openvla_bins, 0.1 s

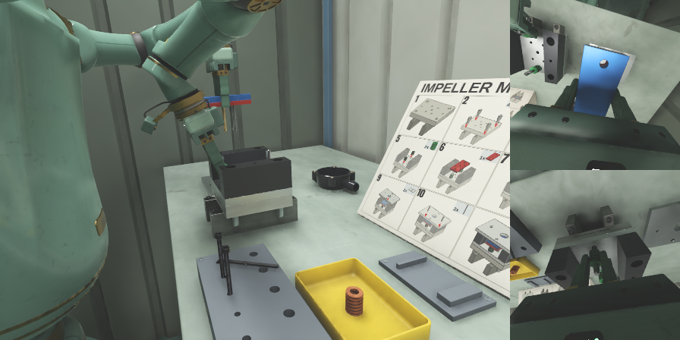R -70 -5 620, 39 85 35, -31 -24 92, 20. L -81 -171 770, 7 96 28, -31 -24 92, 56. Base. Camera 287, -7 -96 -27

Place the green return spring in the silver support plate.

128 131 129 128 128 128 0 128 128 128 128 128 128 106 128 128 128
